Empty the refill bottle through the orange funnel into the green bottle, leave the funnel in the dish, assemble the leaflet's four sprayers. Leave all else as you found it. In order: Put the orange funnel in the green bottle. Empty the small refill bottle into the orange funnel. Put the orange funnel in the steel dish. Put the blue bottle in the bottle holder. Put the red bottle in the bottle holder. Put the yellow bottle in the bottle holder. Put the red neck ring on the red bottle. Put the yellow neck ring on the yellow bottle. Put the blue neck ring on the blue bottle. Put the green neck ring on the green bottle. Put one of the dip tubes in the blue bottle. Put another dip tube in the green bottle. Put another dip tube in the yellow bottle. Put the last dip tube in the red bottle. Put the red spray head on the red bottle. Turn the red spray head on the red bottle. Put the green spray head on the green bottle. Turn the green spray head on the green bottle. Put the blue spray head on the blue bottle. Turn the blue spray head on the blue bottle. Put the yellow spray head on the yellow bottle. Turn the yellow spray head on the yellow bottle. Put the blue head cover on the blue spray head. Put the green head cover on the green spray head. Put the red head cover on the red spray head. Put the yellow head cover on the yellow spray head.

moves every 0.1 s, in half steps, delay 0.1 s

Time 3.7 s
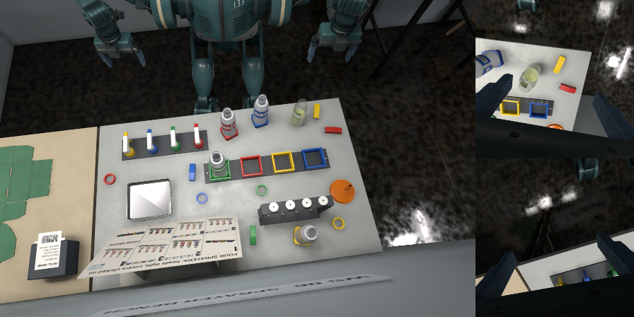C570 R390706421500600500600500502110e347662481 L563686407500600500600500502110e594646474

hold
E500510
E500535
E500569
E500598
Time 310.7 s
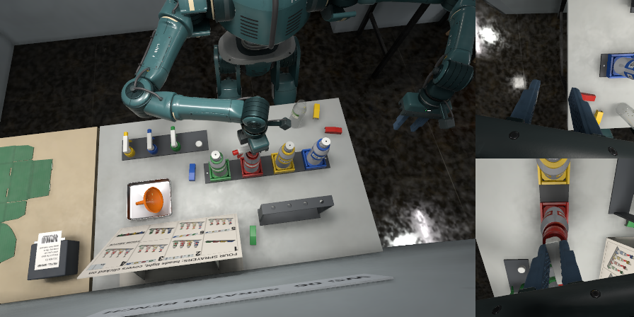C570 R502703338500600500529500404015e429657354 L617695350498599486401500513040e645642428

R500504500500546500500
R500502500502546500500
R500502500502546500500
R500504502500546500500
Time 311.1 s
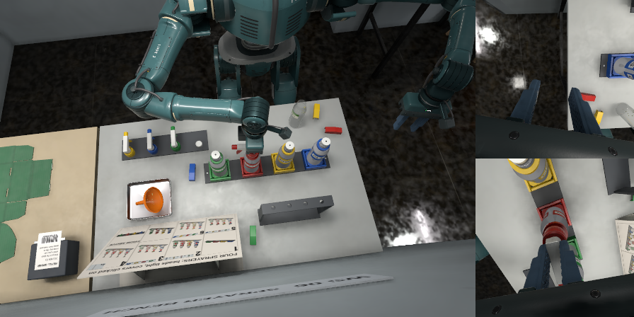C570 R502703338500600500496500400015e429657354 L617695350498599486401500513040e645642428

R500504502500544500500
R500504500502544500500
R500504500502546500500
R500504500500546500500
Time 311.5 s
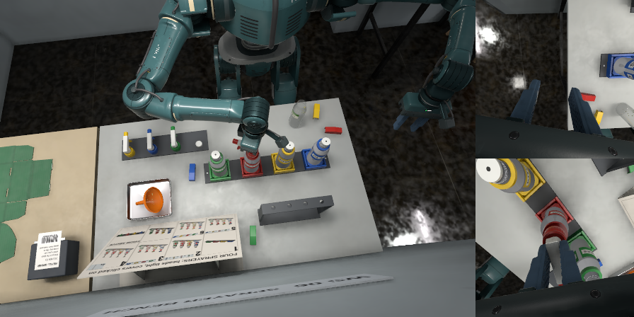C570 R502703338500600500464500407015e429658354 L617695350498599486401500513040e645642428

R500502500500546500500
R500504500500546500500
R500504500500540500500
R500502500500532500500
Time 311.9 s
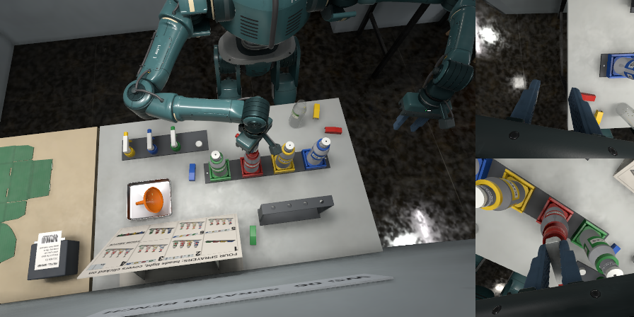C570 R502703338500600500436500424015e429658354 L617695350498599486401500513040e645642428

R500500500500498500500
hold
hold
hold
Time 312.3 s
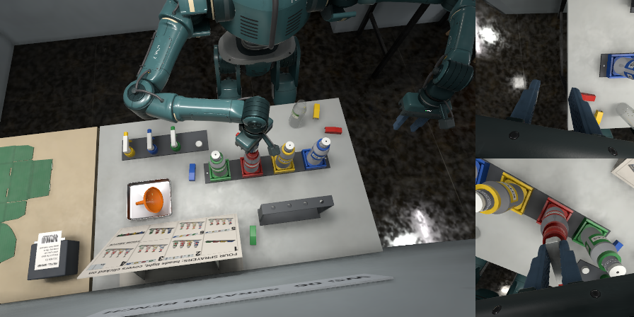C570 R502703338500600500434500425015e429659354 L617695350498599486401500513040e645642428

hold
R500500500500504500500
R500500500500508500500
R502500500500510500500
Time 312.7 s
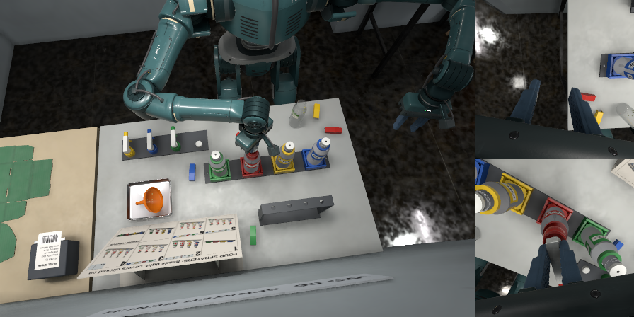C570 R502703338500600500433500426015e429659354 L617695350498599486401500513040e645642428

R500500500500510500500
R500500500500510500500
R500500500500510500500
R500500498500512500500
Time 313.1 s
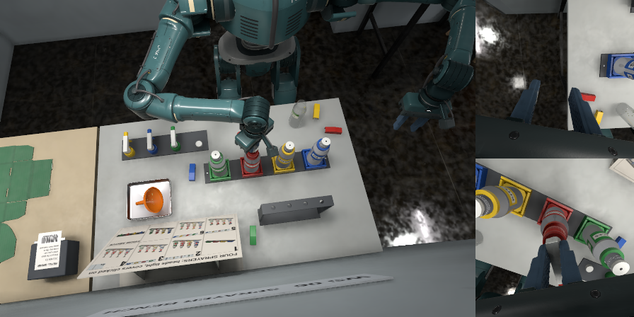C570 R502703338500600500429500430015e429659354 L617695350498599486401500513040e645642428

R500500500500498500500
hold
hold
hold
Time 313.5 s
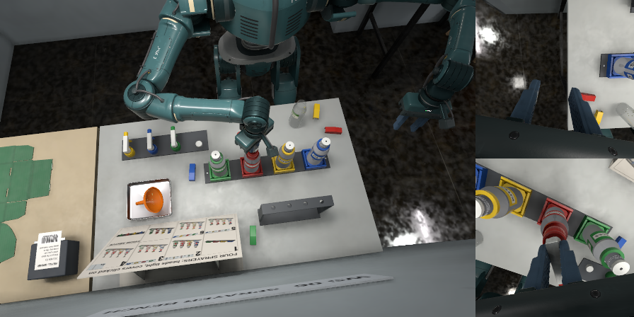C570 R502703338500600500429500430015e429659354 L617695350498599486401500513040e645642428

hold
hold
R500500500500504500500
hold
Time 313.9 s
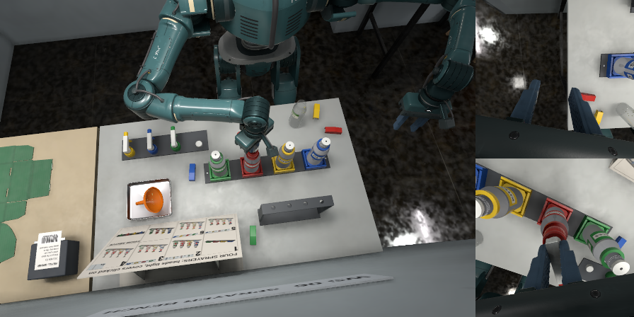C570 R502703338500600500429500430015e429659354 L617695350498599486401500513040e645642428

R500500500500504500500
R500500500500504500500
R500500500500506500500
R500500500500508500500
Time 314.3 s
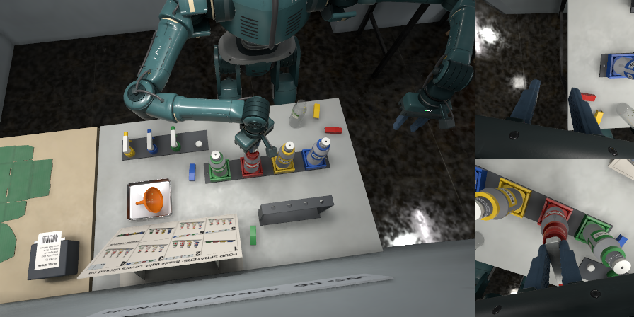C570 R502703338500600500427500432015e429659354 L617695350498599486401500513040e645642428

R500500500500510500500
hold
hold
hold
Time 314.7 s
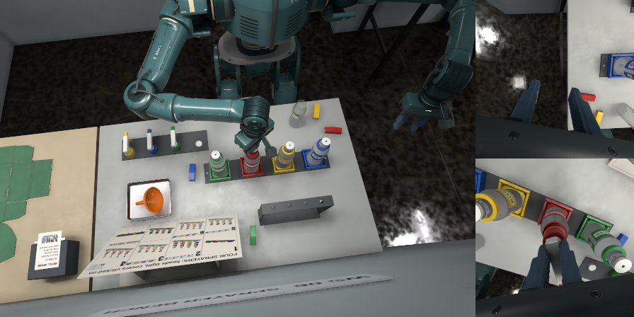C570 R502703338500600500426500433015e429659354 L617695350498599486401500513040e645642428

hold
hold
hold
hold
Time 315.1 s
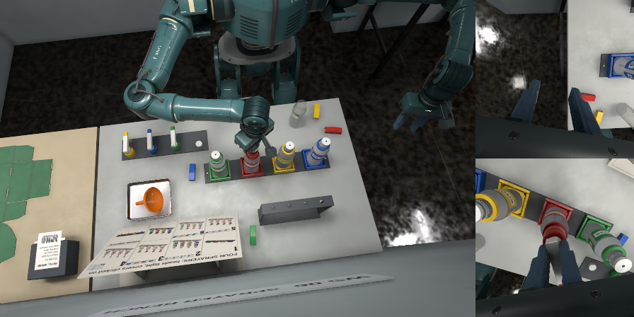C570 R502703338500600500425500433015e429659354 L617695350498599486401500513040e645642428

hold
hold
hold
hold
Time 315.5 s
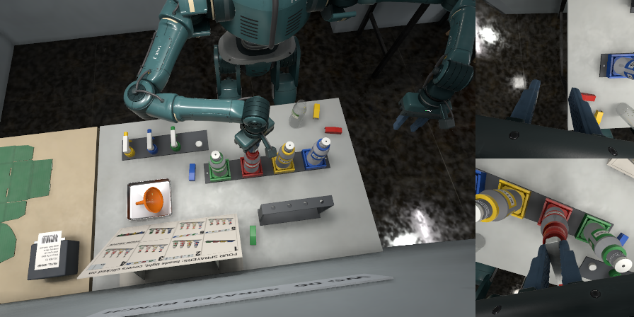C570 R502703338500600500425500434015e429659354 L617695350498599486401500513040e645642428

hold
hold
R500500500500504500519
hold
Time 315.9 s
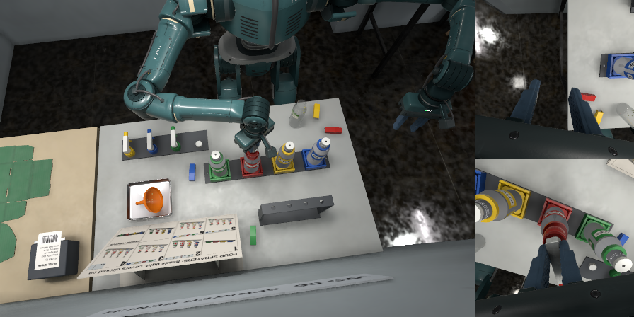C570 R502703338500600500425500434016e429659354 L617695350498599486401500513040e645642428

R500500500500502500500
hold
hold
hold
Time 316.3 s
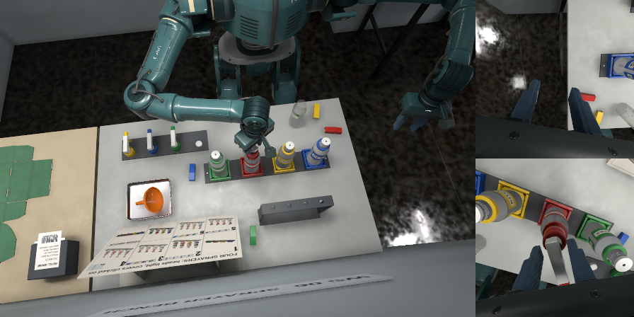C570 R502703338500600500424500435034e429659354 L617695350498599486401500513040e645642428

R500498500
R500494500
R500486500
R500482502
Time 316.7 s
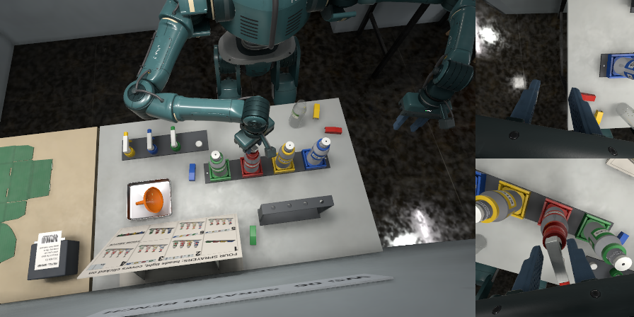C570 R502703338500600500424500435034e429659354 L617695350498599486401500513040e645642428

R498476500
R496474499
R485476504500504500500
R471480508500508500500
